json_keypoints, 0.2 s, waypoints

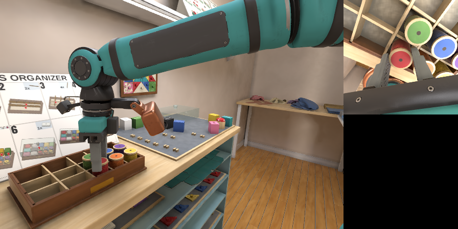R 644 8 914, 0 0 -100, 37 -93 0, 38. Camera 365 355 1136, 27 -94 -22, -96 -28 4
{"arm": {"points": [644.0, 7.6, 1034.5, 633.9, 34.8, 914.5, 654.9, -18.7, 914.4]}}

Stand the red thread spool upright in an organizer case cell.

{"arm": {"points": [644.0, 7.1, 1029.9, 634.6, 32.3, 910.0, 654.0, -17.2, 909.8]}}
